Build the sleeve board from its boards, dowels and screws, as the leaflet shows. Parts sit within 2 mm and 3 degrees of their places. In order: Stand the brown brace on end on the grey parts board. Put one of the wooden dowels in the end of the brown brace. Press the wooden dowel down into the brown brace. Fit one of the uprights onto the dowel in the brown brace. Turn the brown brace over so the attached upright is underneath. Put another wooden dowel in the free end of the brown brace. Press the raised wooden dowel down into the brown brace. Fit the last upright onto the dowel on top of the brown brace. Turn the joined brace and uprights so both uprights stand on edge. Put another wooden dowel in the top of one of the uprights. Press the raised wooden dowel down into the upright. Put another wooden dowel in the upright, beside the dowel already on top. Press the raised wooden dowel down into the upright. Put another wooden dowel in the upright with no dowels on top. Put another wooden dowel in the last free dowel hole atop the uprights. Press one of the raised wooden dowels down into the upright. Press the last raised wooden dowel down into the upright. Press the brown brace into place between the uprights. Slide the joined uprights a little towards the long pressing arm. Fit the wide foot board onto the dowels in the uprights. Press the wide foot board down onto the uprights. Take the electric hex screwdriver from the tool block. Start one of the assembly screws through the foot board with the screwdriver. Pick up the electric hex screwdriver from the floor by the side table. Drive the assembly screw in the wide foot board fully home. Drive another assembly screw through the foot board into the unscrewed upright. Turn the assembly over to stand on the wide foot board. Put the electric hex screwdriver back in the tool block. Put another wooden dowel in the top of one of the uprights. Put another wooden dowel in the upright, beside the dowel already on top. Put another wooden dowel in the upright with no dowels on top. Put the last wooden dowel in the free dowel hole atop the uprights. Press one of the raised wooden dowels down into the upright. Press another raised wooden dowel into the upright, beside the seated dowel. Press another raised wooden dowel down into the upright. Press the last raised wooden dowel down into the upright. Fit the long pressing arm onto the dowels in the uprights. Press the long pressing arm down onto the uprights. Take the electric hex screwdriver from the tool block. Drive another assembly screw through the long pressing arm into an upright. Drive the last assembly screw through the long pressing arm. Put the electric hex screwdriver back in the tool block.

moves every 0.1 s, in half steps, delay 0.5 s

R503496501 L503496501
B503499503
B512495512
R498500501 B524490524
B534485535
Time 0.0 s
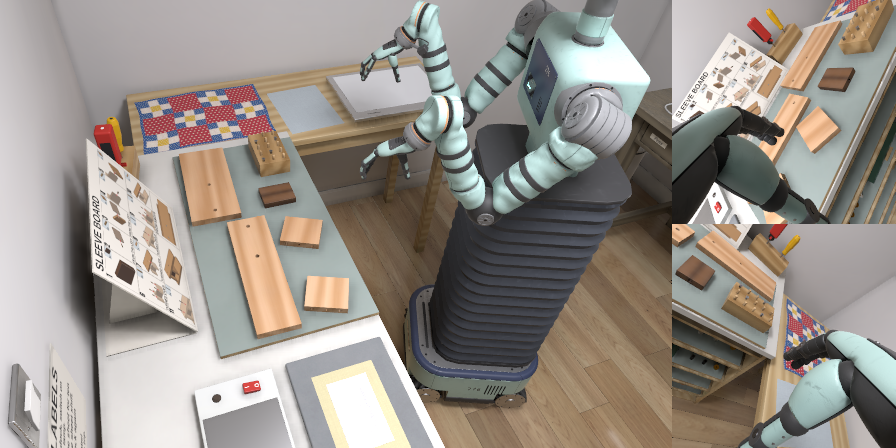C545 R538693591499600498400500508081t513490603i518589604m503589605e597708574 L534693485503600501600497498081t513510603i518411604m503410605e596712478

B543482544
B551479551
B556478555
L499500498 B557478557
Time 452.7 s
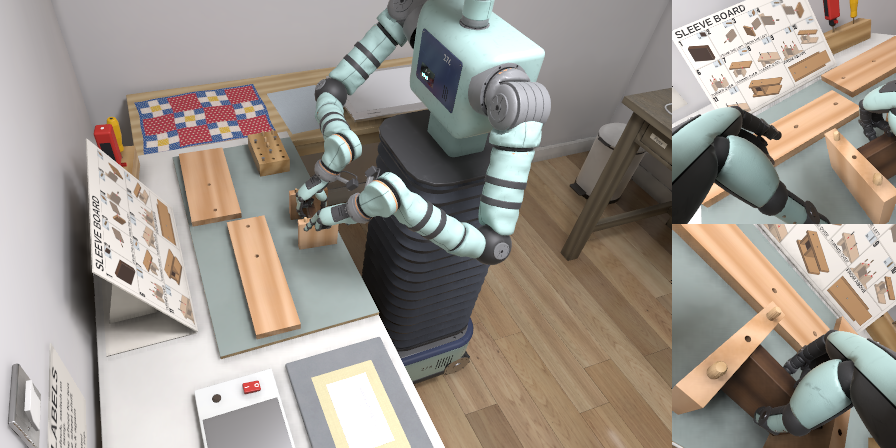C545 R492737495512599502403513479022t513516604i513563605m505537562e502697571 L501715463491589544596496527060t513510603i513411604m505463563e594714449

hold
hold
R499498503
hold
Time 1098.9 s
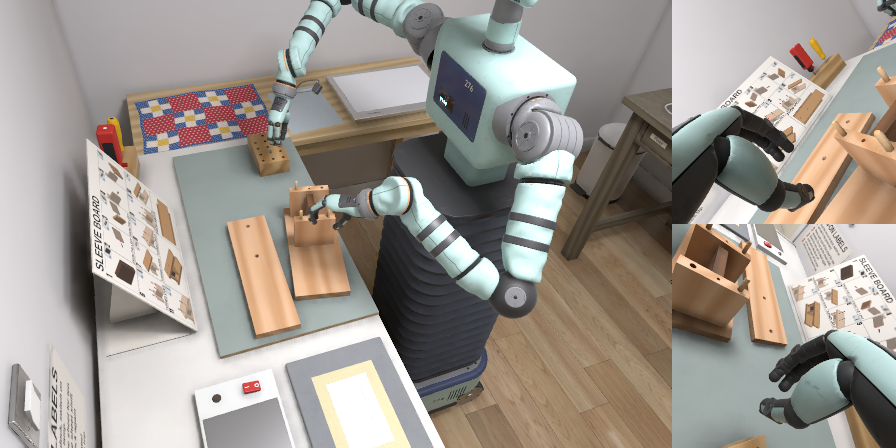C545 R466716546502600498455499411017t513525604i520554605m505554605e512640623 L501707459469594516594532490036t513485605i518436606m504436605e592701404

R484524579
R484534572
R489534553
R494528529
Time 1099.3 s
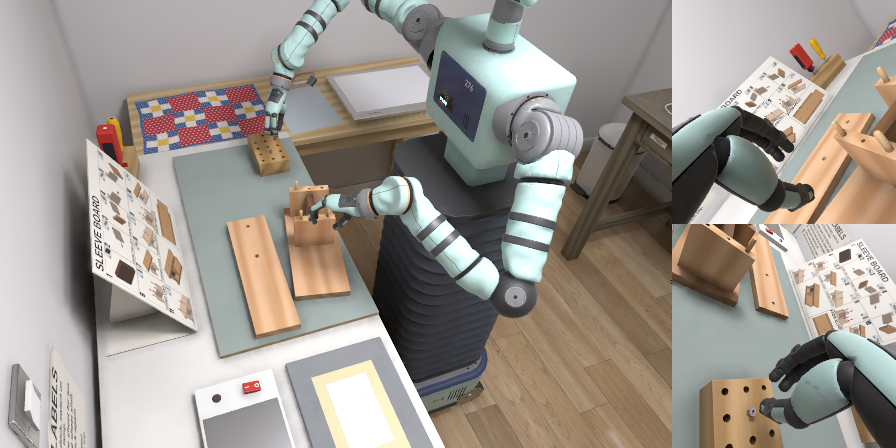C545 R461722567502600498455499411017t513525604i520554605m505554605e518640628 L501707459469594516594532490036t513485605i518436606m504436605e592701404

R498518513
R502508503
R503506498
R503510498
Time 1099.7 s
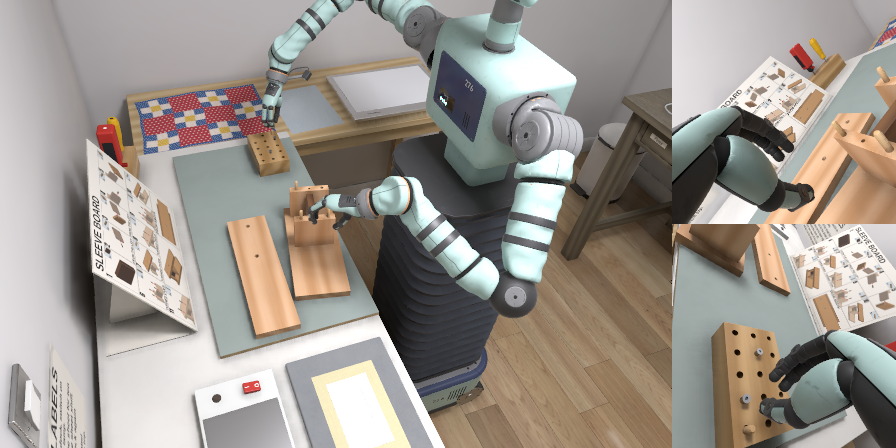C545 R457729582502600498455499411017t513525604i520554605m505554605e520644630 L501707459469594516594532490036t513485605i518436606m504436605e592701404

R503514498
R503514498e493506495
R502512499
R502508499
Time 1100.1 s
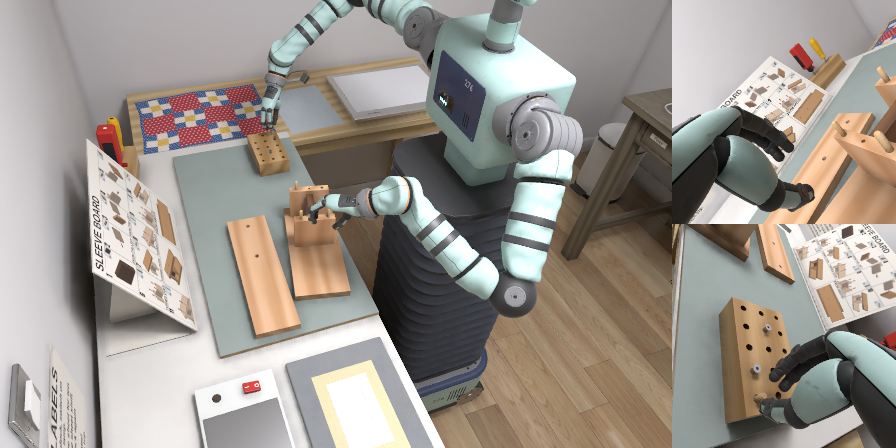C545 R457733584502600498455499411017t513525604i520554605m505554605e520647630 L501707459469594516594532490036t513485605i518436606m504436605e592701404

hold
R502498499
hold
hold
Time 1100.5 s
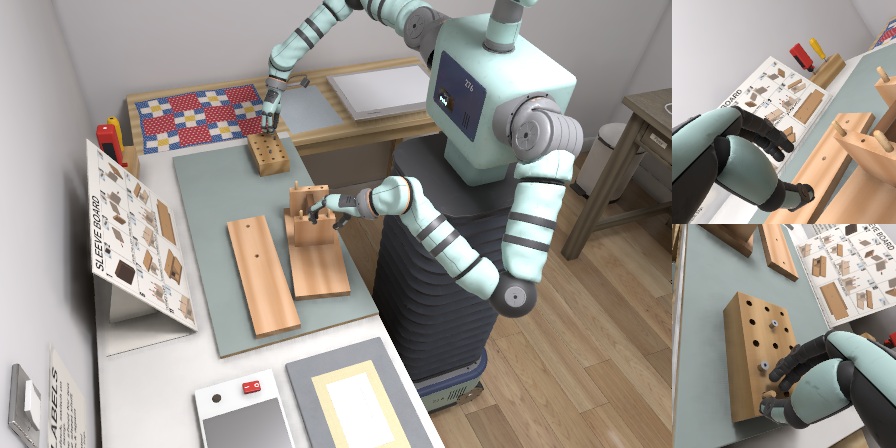C545 R457737584502600498455499411017t513525604i520554605m505554605e519649629 L501707459469594516594532490036t513485605i518436606m504436605e592701404

hold
hold
R503496498
R502494496
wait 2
R504498500
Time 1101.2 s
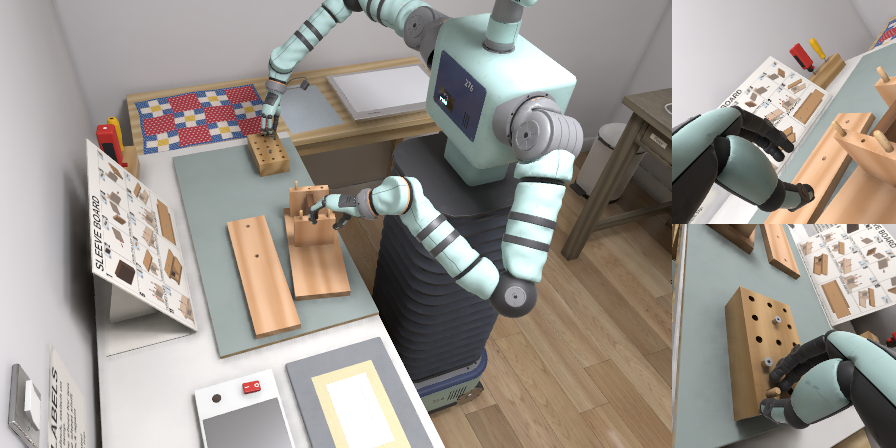C545 R457737584502600499455499411017t513525604i520554605m505554605e519649629 L501707459469594516594532490036t513485605i518436606m504436605e592701404

R505500501t500505500i500496500m500495500
R505500504
R505498504t500505500i500496500m500495500
Rt500505500i500495500m500495500
Rt500504500m500495500
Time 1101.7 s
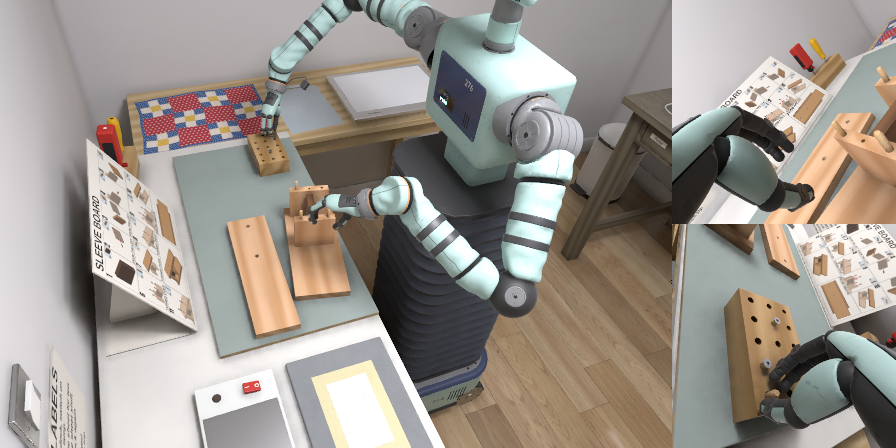C545 R457737584502600499455499411017t513525604i520554605m505554605e519649629 L501707459469594516594532490036t513485605i518436606m504436605e592701404

Rt500505500i500495500m500501500
Rt500505500i500495500m500501500
Rt500501499m500499499
Rt500504498i499499499m500495498
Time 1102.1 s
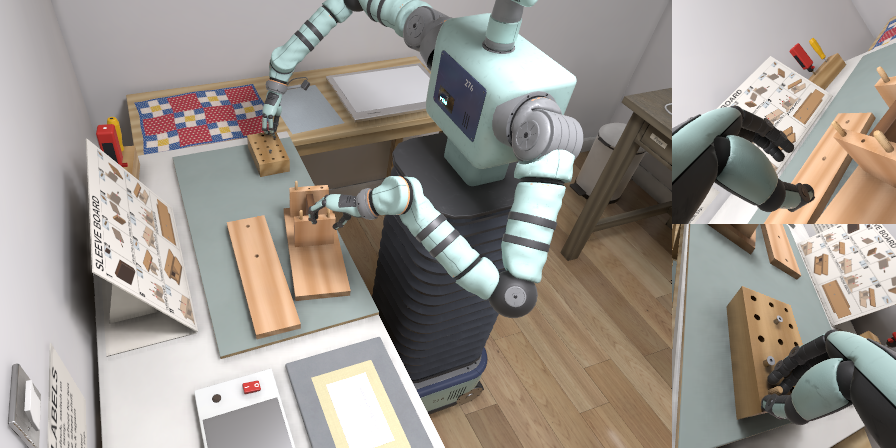C545 R457738585502600499455500411007t513530605i520549605m506549605e519649629 L501707459469594516594532490036t513485605i518436606m504436605e592701404

Rt500506498i499499499m499493498
Rt500505498i499501499m499495498
Ri499500500
R503492498i499499499
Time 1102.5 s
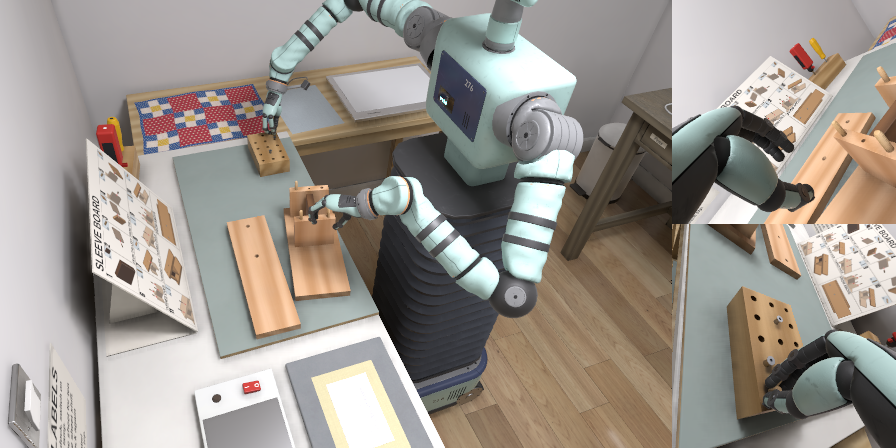C545 R457738585502600499455500411002t513533605i521545606m506549606e519649629 L501707459469594516594532490036t513485605i518436606m504436605e592701404

R503486498m500496499
R502484499i500498499
R502482499t500505499
R503478498
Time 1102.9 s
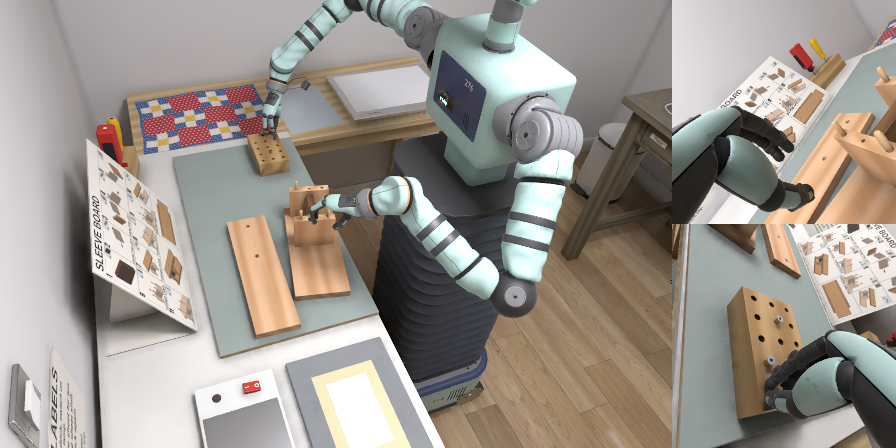C545 R457738585502600499455500411000t513534604i520545605m505547605e519649629 L501707459469594516594532490036t513485605i518436606m504436605e592701404

R503478498m500496498
R502484499
Rt499505498
hold
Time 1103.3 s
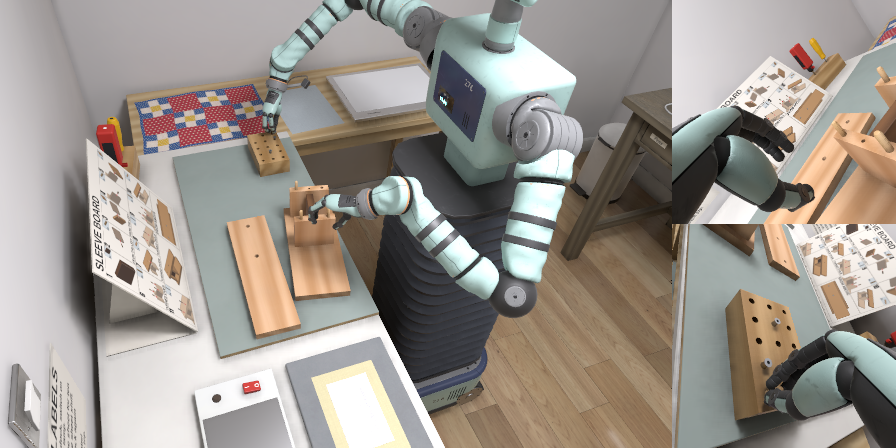C545 R457736585502600499455500411000t513533604i520545605m505546606e520647629 L501707459469594516594532490036t513485605i518436606m504436605e592701404

hold
R504492500
R505484497t499506498
R506474490
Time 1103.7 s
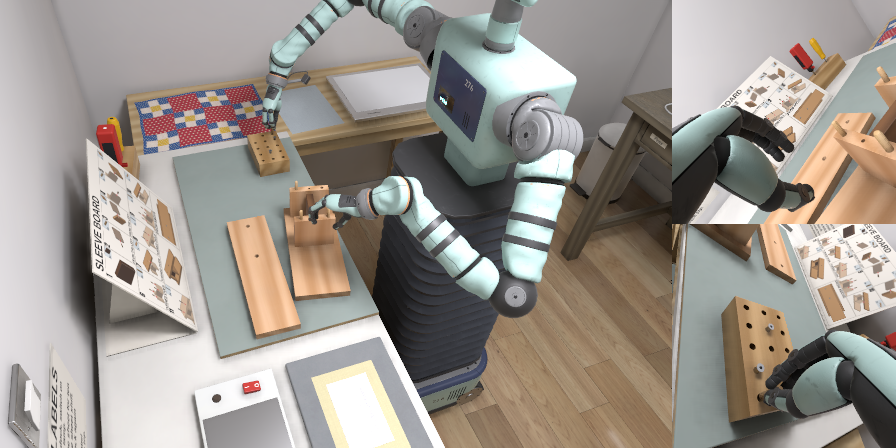C545 R457732585502600499455500411000t513534604i520545605m505546606e520645630 L501707459469594516594532490036t513485605i518436606m504436605e592701404

R509466481
R519466461
R527470443t500506498i499498499
R529472432
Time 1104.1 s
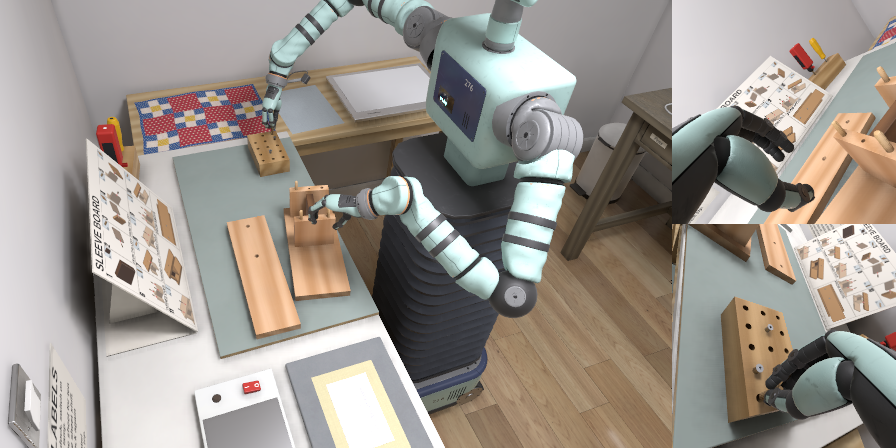C545 R457732585502600499455500411000t513534604i520545605m505546605e521644630 L501707459469594516594532490036t513485605i518436606m504436605e592701404

R532474428
R533474425
R531472422
R531472422
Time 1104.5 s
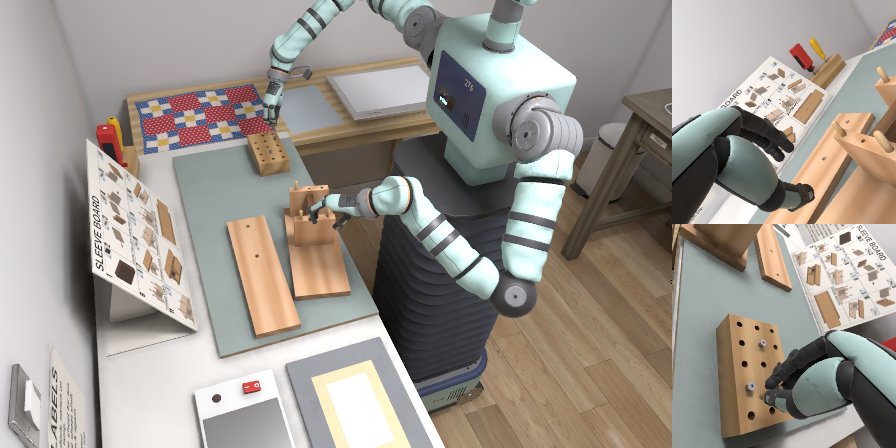C545 R460726578502600499455500411000t513534604i520545605m505546606e521640630 L501707459469594515594532490036t513485605i518436606m504436605e592701404

R533474422
R533474422
R533476422
R536480423
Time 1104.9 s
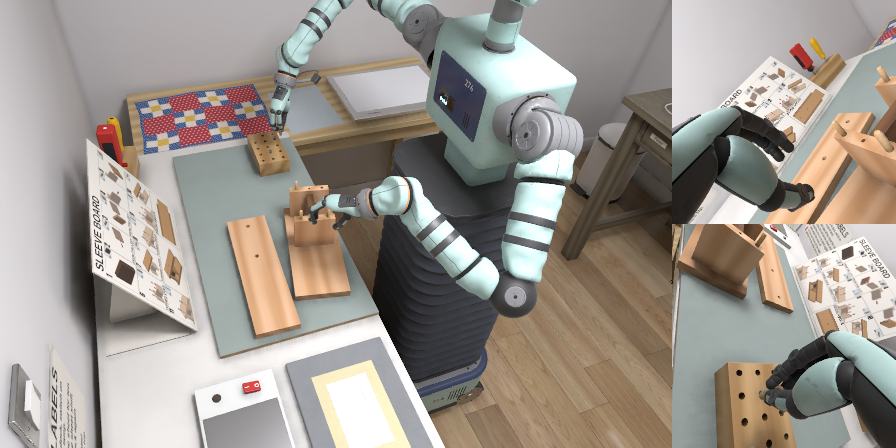C545 R467720562501600499455500411000t513534604i519545604m505546606e518638628 L501707459469594515594532490036t513485605i518436606m504436605e592701404

R542486425e464522470
R550490427
R554492429
R552492430
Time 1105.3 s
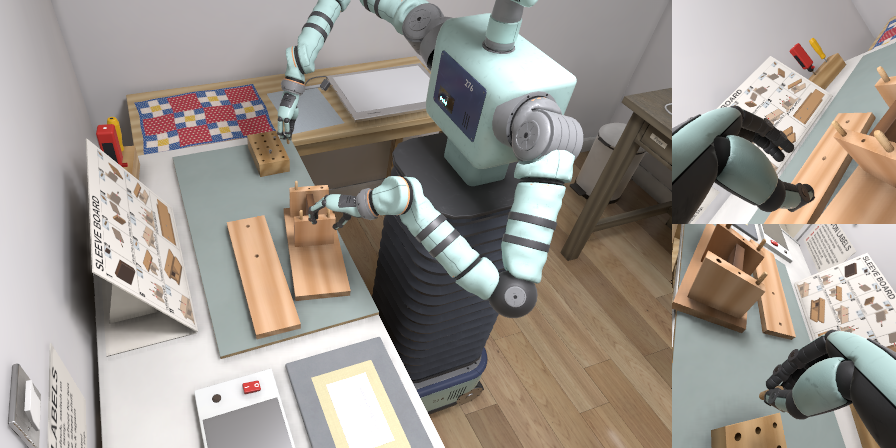C545 R474715545502600499455500411000t513534604i519545604m505546605e512640624 L501707459469594515594532490036t513485605i518436606m504436605e592701404

R551494433
R546498436
R537504441
R529510451
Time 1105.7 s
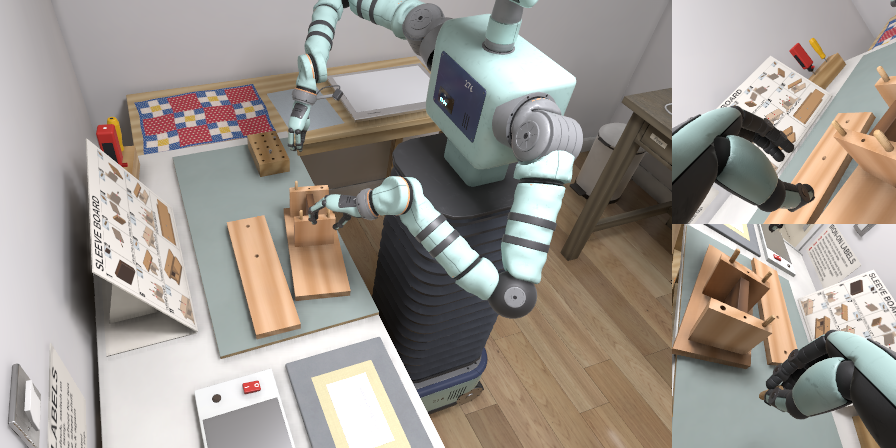C545 R483713528502600499455500411000t513534604i519545604m505546605e504646616 L501707459469594515594532490036t513485605i518436606m504436605e592701404

R522514462
R514512476
R509506488
R505502497
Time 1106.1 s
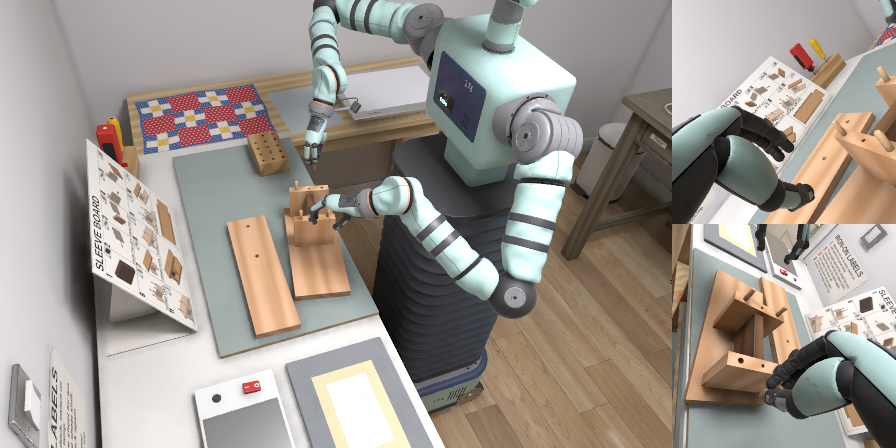C545 R493713514502600499455500411000t513534604i519545604m505546605e497655605 L501707459469594515594532490036t513485605i518436606m504436605e592701404

hold
hold
hold
hold
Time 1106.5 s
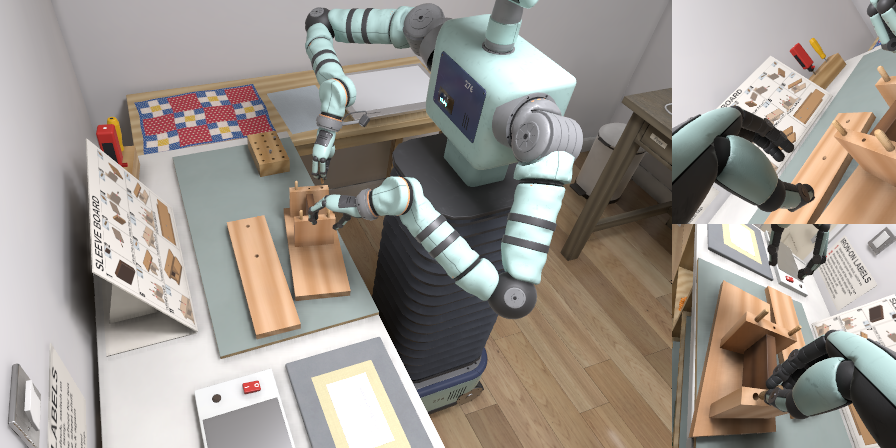C545 R497716506502600499455500411000t513534604i519545604m505546605e494661598 L501707459469594516594532490036t513485605i518436606m504436605e592701404

hold
R501498502
hold
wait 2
R500502500
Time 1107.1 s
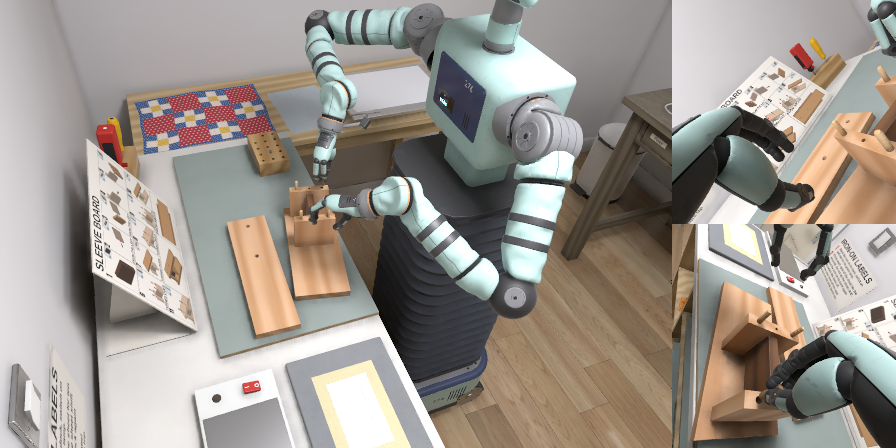C545 R497716506502600499455500411000t513534604i519545604m505546605e494661598 L501707459469594516594532490036t513485605i518436606m504436605e592701404

R498504501
R501504502
R501504502
R503504501
R502504499
R502506499
R503508501
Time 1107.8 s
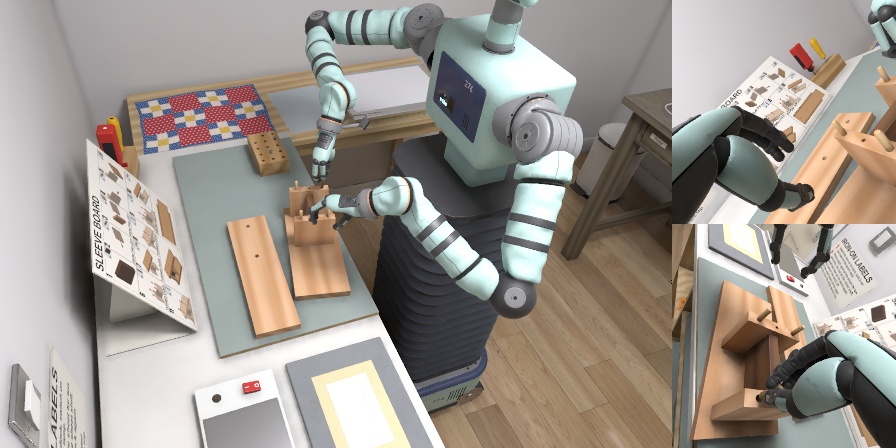C545 R497717506502600499455500411000t513534604i519545604m505546605e494662599 L501707459469594516594532490036t513485605i518436606m504436605e592701404

hold
hold
R502498499
hold
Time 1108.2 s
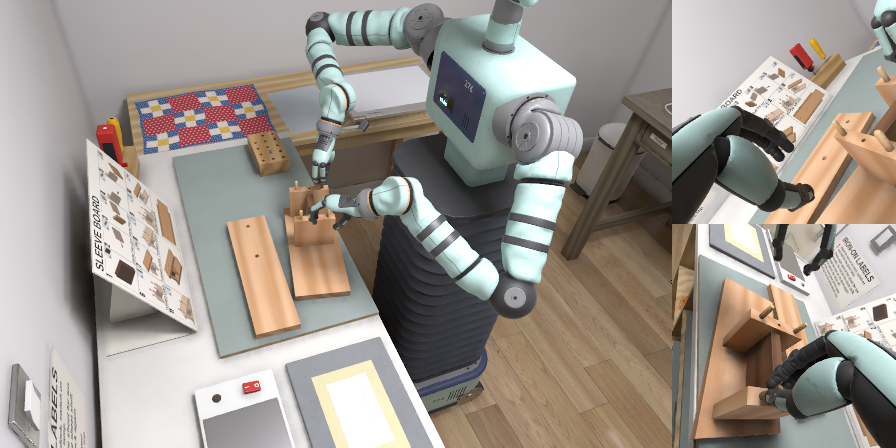C545 R496719506502600499455500411000t513534604i519545604m505546605e495663598 L501707459469594516594532490036t513485605i518436606m504436605e592701404

hold
hold
hold
hold
hold
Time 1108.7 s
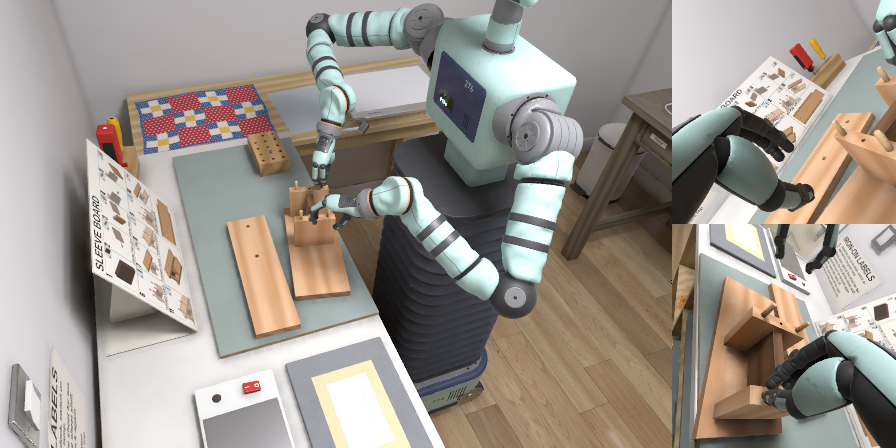C545 R497719506502600499455499411000t513534604i519544604m505546605e495663598 L501707459469594516594532490036t513485605i518436606m504436605e592701404

hold
hold
Rt500505498i500499500m500498499
Rt500498500i500504501m500503500
Rt499492500i501509501m501508500
Rt499490500i501510500m501509500
Rt499491500i500508500m501508500
R503496501m500504500
Rt500498500m500501500
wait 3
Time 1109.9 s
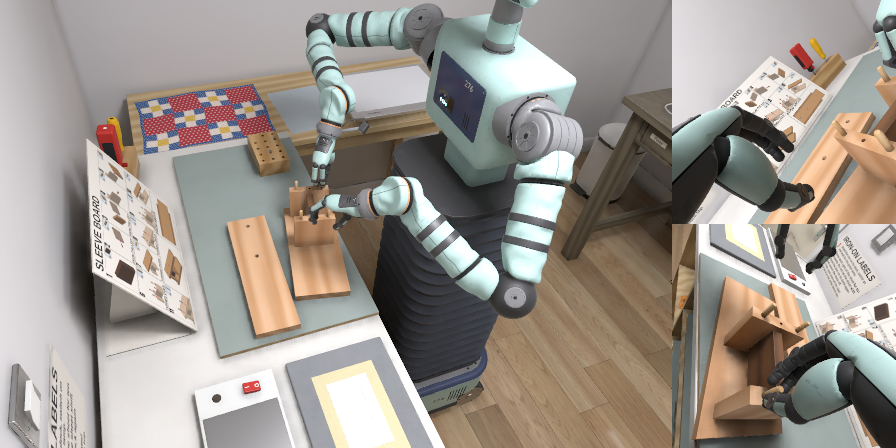C545 R497720506502600499455500411014t513527604i520553605m506553605e495663598 L501707459469594516594532490036t513485605i518436606m504436605e592701404

hold
R501496502
R501488502
R501480502
R503476501496500500500
R504476502488502503500
R503480505484504505500
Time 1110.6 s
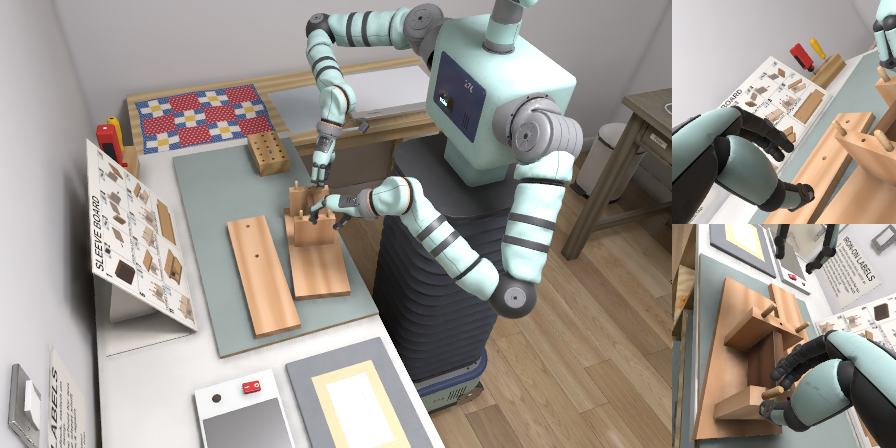C545 R497719506502600499455500411020t512523604i520556605m506555605e495663599 L501707459469594516594532490036t513485605i518436606m504436605e592701404

R505484504480506505500
R505488504477506504500
R503488505478504506500
R502488503480506505500
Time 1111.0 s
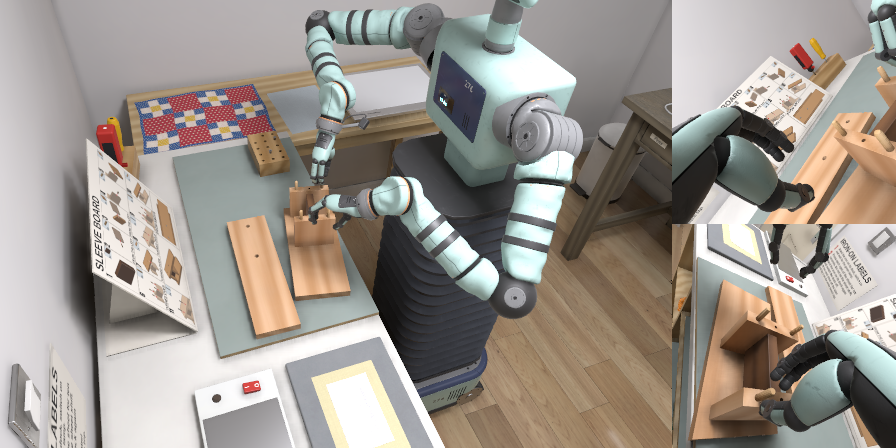C545 R496716506501600496455497411020t512523604i520556605m506555605e495661601 L501707459469594516594532490036t513485605i518436606m504436605e592701404

R504488502479506503500
R504490502481504504500
R501494502489502504500
R501496502494502501500
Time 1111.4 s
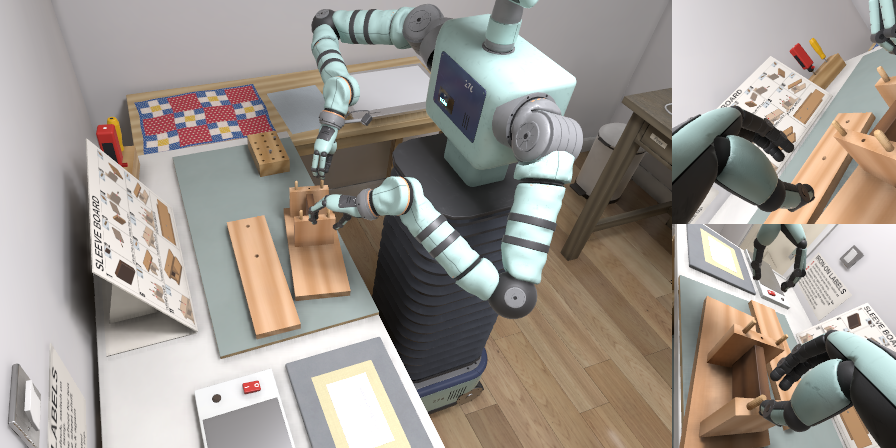C545 R497713507498598480451482415020t512523604i520556605m506555605e501665608 L501707459469594516594532490036t513485605i518436606m504436605e592701404

hold
hold
hold
Rt505502501i501504501m500501501
